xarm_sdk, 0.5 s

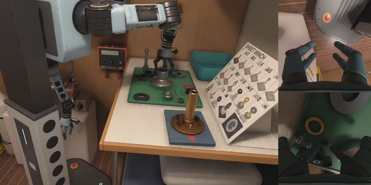R 546 -252 917, -13 6 -99, -43 -90 0, 112, tips 19 -92 115, 19 92 115, -19 21 131, -19 -22 131. L 159 202 462, -20 2 -98, -90 -40 18, 46, tips 19 31 131, 19 -31 131, -19 -31 131, -19 31 131. Base. Camera -471 -746 1358, 75 47 -47, 55 -83 5
right.set_servo_cartesian([546.3, -252.0, 916.7, 179.9, 8.0, -25.4])
right.set_gripper_position(850)
right.move_thumb(18.6, -91.8, 115.0)
right.move_index(18.6, 92.0, 114.8)
right.move_middle(-18.6, 21.1, 131.0)
right.move_ring(-18.6, -21.6, 131.2)
left.set_servo_cartesian([158.9, 201.7, 462.4, 169.9, 5.6, -67.2])
left.set_gripper_position(353)
left.move_thumb(18.6, 31.2, 131.3)
left.move_index(18.6, -31.3, 131.0)
left.move_middle(-18.6, -31.3, 131.0)
left.move_ring(-18.6, 31.2, 131.0)
base.move(0.0, 0.0, 0.0)

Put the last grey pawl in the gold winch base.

right.set_servo_cartesian([546.0, -252.6, 899.6, 179.9, 8.0, -25.7])
right.move_thumb(18.6, -91.9, 114.9)
right.move_index(18.6, 92.0, 114.7)
right.move_middle(-18.6, 21.0, 131.1)
right.move_ring(-18.6, -21.5, 131.2)
left.set_servo_cartesian([159.0, 201.7, 462.3, 169.8, 5.6, -67.2])
left.set_gripper_position(354)
left.move_thumb(18.6, 31.4, 131.3)
left.move_index(18.6, -30.9, 131.6)
left.move_middle(-18.6, -30.9, 131.6)
left.move_ring(-18.6, 31.6, 131.6)
